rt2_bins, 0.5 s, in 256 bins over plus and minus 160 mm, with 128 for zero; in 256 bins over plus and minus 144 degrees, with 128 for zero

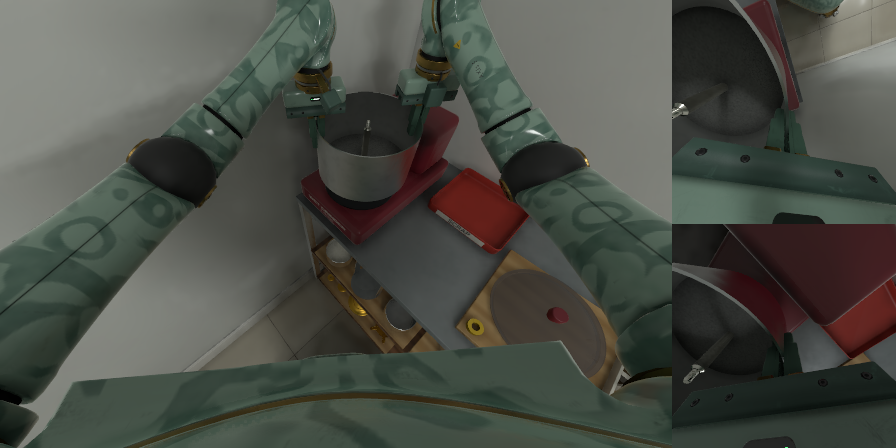R 604 -220 239, -1 0 -100, 10 -100 0, 3. L 576 3 240, -1 0 -100, -10 100 0, 3. Base. Head -4 58. Camera 145 -6 580, 53 -4 -85, -7 -100 0

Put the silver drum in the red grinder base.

0 129 130 114 128 128 128 255 129 130 114 128 128 128 255 128 128 128 128 128
